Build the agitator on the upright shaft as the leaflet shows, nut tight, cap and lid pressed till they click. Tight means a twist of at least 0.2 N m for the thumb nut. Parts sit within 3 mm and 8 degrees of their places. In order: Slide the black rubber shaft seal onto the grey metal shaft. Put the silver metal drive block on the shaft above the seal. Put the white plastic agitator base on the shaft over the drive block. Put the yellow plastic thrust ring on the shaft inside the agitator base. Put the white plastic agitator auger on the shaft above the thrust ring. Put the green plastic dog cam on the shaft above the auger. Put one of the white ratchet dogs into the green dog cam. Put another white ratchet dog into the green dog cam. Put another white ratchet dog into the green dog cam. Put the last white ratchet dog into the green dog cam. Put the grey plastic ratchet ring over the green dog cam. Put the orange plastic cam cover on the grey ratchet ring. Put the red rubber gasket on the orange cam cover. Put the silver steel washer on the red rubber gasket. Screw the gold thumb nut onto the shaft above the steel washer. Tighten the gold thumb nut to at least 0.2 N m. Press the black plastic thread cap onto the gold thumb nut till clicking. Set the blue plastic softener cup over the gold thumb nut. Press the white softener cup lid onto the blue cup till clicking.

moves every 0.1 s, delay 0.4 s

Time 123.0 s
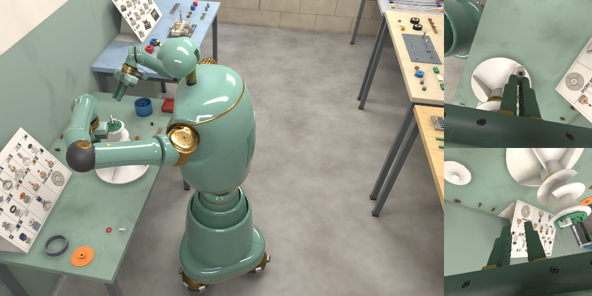C543 R379746592454577455570500428020e444753655 L379749517499600500400499496005e396688448

L510480537500510500500
L510487540500509500500
L510496542501508500500
L508501542501507500500
L507503540501506500500
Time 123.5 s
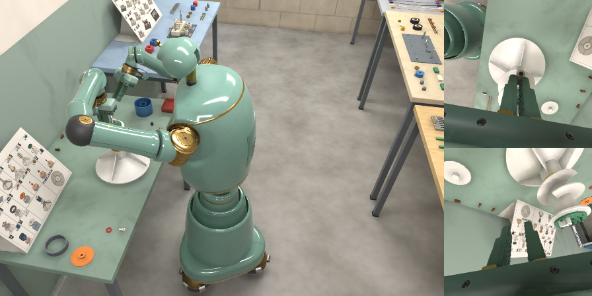C543 R379746592454577456570500428020e444753655 L384737535500600500401499516005e394681462

L506511528501504500500
L504520513501502501500
L501521503
L500518500
L501515500
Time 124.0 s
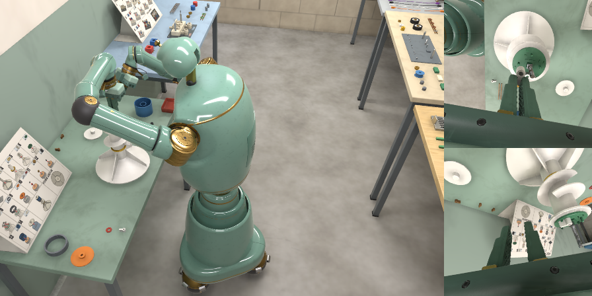C543 R379746593454577455570500428020e443753655 L389737558500600500404500529005e392680487

L501512500e498505500
L500509499e499502500
L500507499
L501505500
L500505500
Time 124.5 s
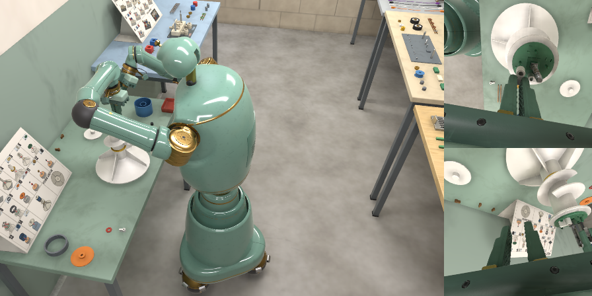C543 R379746593454577455570500428020e443753655 L389746559499600501405499530005e390685488

hold
hold
hold
L501499499500501500500
L501500499500502500500
